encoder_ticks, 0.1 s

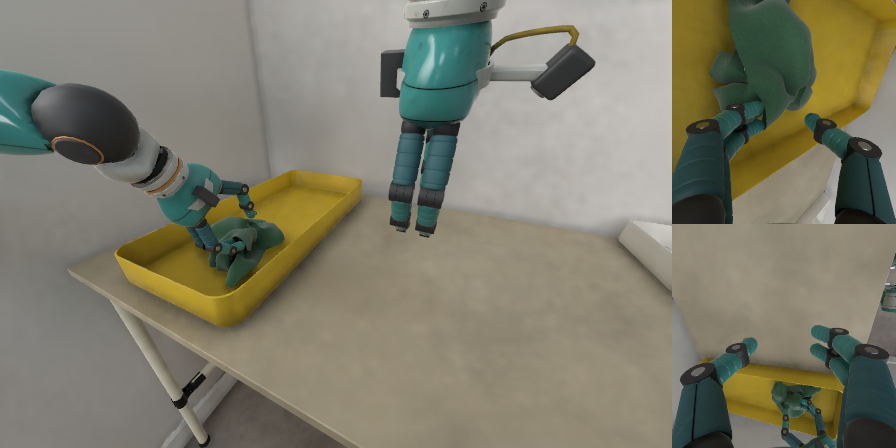R joints 106 27 -86 95 -96 77 91, 445 60 188, 26 0 -97, -97 0 -26, 59, tips 0 -38 145, 12 37 146, -12 37 146. L joints 23 80 -37 123 36 -54 -119, 454 359 75, 62 0 -79, 79 0 62, 45, tips 0 32 145, 12 -31 147, -12 -30 147. Torso joints 484. Base. Head 26 29. Camera 190 40 287, 79 38 -48, 44 -90 0
3257,2351,1067,3125,961,2927,3087,59,0,-38,145,12,37,146,-12,37,146,2312,2953,1630,3447,2459,1432,689,45,0,32,145,12,-31,147,-12,-30,147,484,0,0,2048,2342,2374

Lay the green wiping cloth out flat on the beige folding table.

3257,2351,1067,3125,961,2927,3087,59,0,-39,145,12,38,146,-12,38,146,2307,2948,1627,3447,2448,1434,694,45,0,32,145,12,-31,147,-12,-30,146,484,0,0,2048,2342,2374
